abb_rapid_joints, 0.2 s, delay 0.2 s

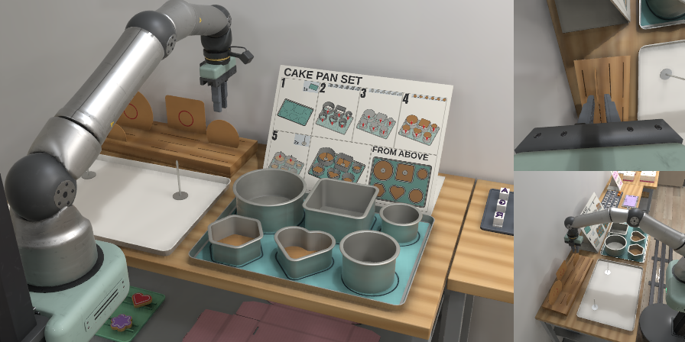R joints 8 61 17 49 -15 72 100, 738 -11 992, -1 0 -100, -100 7 1, 18. Torso joints 588. Base. Camera -776 -733 1736, 81 33 -49, 36 -93 -3
MoveAbsJ [7.9,60.6,17.1,49.3,-15.5,72.3,99.8], vmax, fine, tool0;
g_MoveTo 17.9;
Set_torso [587.6];
Set_base [0.0,0.0,0.0];

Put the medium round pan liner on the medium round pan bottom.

MoveAbsJ [7.9,64.6,18.6,46.9,-17.5,70.8,100.6], vmax, fine, tool0;
Set_torso [589.6];
Set_base [0.0,0.1,0.0];
